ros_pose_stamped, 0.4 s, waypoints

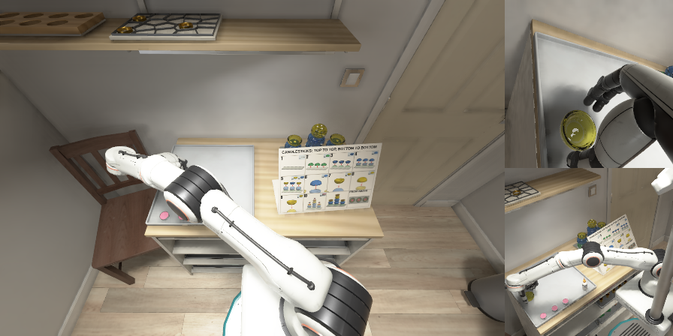R 598 539 55, 1 -1 -100, 80 -59 1, 87, tips 21 12 177, 34 120 178, 9 121 178, -14 57 94, -30 55 84. Base. Head 0 50. Camera 18 159 828, 64 0 -77, 0 -100 0
pose: {position: {x: 0.5977, y: 0.5386, z: 0.0551}, orientation: {x: 0.893, y: 0.451, z: 0.001, w: 0.005}}
gripper: {position: 0.0868}
thumb: {thumb_x: 0.0211, thumb_y: 0.0125, thumb_z: 0.1767}
index: {index_x: 0.0335, index_y: 0.1205, index_z: 0.1782}
middle: {middle_x: 0.0090, middle_y: 0.1207, middle_z: 0.1780}
ring: {ring_x: -0.0142, ring_y: 0.0572, ring_z: 0.0937}
little: {little_x: -0.0299, little_y: 0.0552, little_z: 0.0844}
base: {forward: 0.0000, left: 0.0000, turn_left: 0.000}
head: {pan: -0.001, tilt: 0.881}

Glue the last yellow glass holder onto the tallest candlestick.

pose: {position: {x: 0.5977, y: 0.5386, z: 0.0371}, orientation: {x: 0.893, y: 0.451, z: 0.001, w: 0.005}}
gripper: {position: 0.0872}
thumb: {thumb_x: 0.0212, thumb_y: 0.0122, thumb_z: 0.1768}
index: {index_x: 0.0335, index_y: 0.1207, index_z: 0.1782}
middle: {middle_x: 0.0089, middle_y: 0.1208, middle_z: 0.1780}
ring: {ring_x: -0.0142, ring_y: 0.0572, ring_z: 0.0936}
little: {little_x: -0.0296, little_y: 0.0551, little_z: 0.0844}
base: {forward: 0.0003, left: -0.0005, turn_left: 0.001}
head: {pan: -0.006, tilt: 0.881}
